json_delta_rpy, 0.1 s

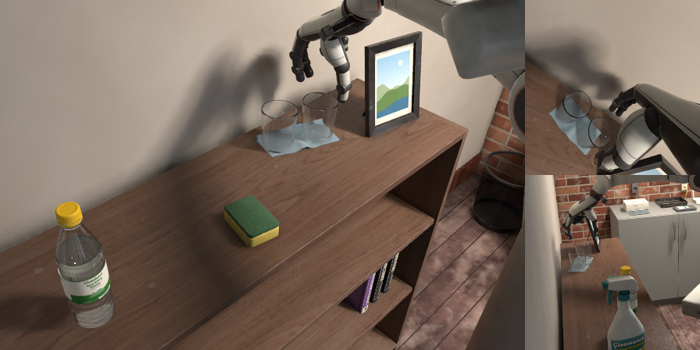R 674 258 1091, 11 -13 -99, 78 62 0, 99, tips 21 6 177, 34 126 178, 9 126 178, -14 57 94, -30 55 84. Camera -340 378 1631, 79 0 -62, 3 -100 3

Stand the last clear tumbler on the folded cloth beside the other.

{"arm": {"position": {"x": -6.1, "y": -2.5, "z": 14.1}}}
